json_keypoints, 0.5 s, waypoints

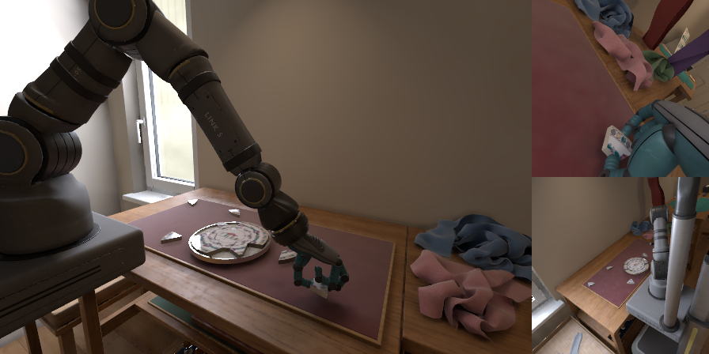R 275 -428 809, 0 0 -100, 32 -95 0, 14, tips 15 20 90, 14 58 91, 5 37 55. Base. Camera -101 -534 1096, 85 49 -22, 50 -87 1
{"arm": {"points": [275.1, -428.0, 929.1, 269.9, -411.3, 809.2, 280.9, -443.9, 809.1], "thumb": [14.5, 20.5, 90.4], "index": [14.2, 58.1, 91.3], "middle": [5.3, 36.9, 54.9]}, "base": [0.0, 0.0, 0.000]}

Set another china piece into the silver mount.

{"arm": {"points": [275.0, -429.0, 935.2, 272.0, -419.0, 815.3, 278.4, -437.9, 815.2], "thumb": [14.8, 26.2, 88.5], "index": [15.2, 52.8, 89.8], "middle": [5.3, 36.8, 53.9]}}
